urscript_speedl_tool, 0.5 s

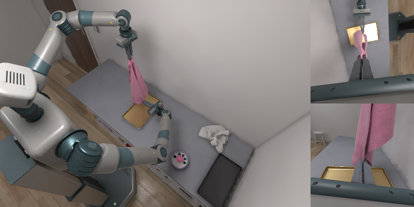R -110 1123 779, -69 28 67, 70 0 71, 3. L -175 726 858, 0 100 0, -63 0 -77, 4. Base. Camera 1283, -1 83 56, 100 1 0

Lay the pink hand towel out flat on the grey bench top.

speedl(in_tool([0.011, 0.006, -0.024, 0.00, -0.16, -0.02]), a=5) # right
rq_move(254) # right
speedl(in_tool([-0.009, -0.002, 0.023, 0.00, -0.01, 0.00]), a=5) # left
rq_move(244) # left
set_base([0.000, 0.000, 0.000])
